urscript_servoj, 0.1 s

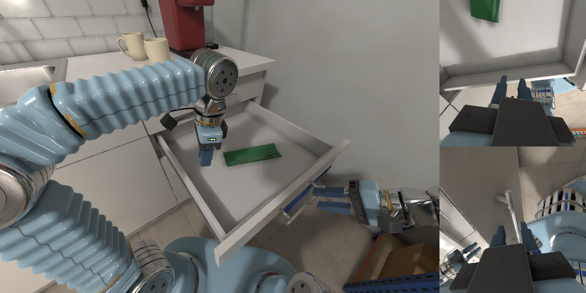R joints 20 -24 -10 132 30 70 -4, 303 -244 683, 30 71 -64, -49 -46 -74, 34. L joints -30 3 13 99 -18 100 -22, 319 102 781, -6 13 -99, -91 -41 0, 26. Torso joints 184. Camera 52 13 1091, 71 12 -69, 17 -99 0
servoj([0.3496, -0.4119, -0.1693, 2.3116, 0.5302, 1.2294, -0.0750]) # right
rq_move(162) # right
servoj([-0.5244, 0.0471, 0.2335, 1.7317, -0.3175, 1.7411, -0.3778]) # left
rq_move(185) # left
set_torso([0.184])

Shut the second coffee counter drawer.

servoj([0.3216, -0.3686, -0.1935, 2.3853, 0.5865, 1.1485, -0.1765]) # right
